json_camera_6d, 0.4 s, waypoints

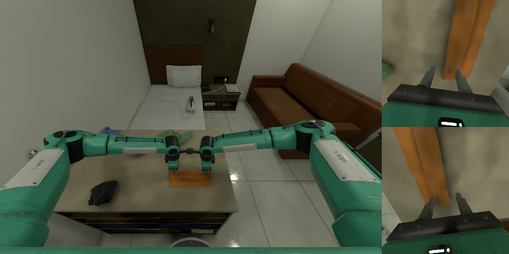R 79 239 730, 0 74 68, 0 -68 74, 54. L -88 237 733, 0 74 68, 0 68 -74, 52. Base. Head 0 42. Camera 1523, 0 -74 -67
{"right": {"position": [0.079, 0.239, 0.730], "rotation": [-1.000, -0.003, 0.004, 0.005, -0.677, 0.736], "gripper": 0.054}, "left": {"position": [-0.088, 0.237, 0.733], "rotation": [1.000, 0.000, -0.003, -0.002, 0.676, -0.737], "gripper": 0.052}, "base": [0.000, 0.000, 0.000], "head": [0.000, 0.735]}

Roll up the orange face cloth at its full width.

{"right": {"position": [0.077, 0.239, 0.730], "rotation": [-1.000, 0.017, -0.020, -0.026, -0.677, 0.735], "gripper": 0.052}, "left": {"position": [-0.092, 0.237, 0.730], "rotation": [1.000, 0.001, -0.003, -0.003, 0.675, -0.738], "gripper": 0.052}, "base": [0.000, 0.000, 0.000], "head": [0.000, 0.745]}
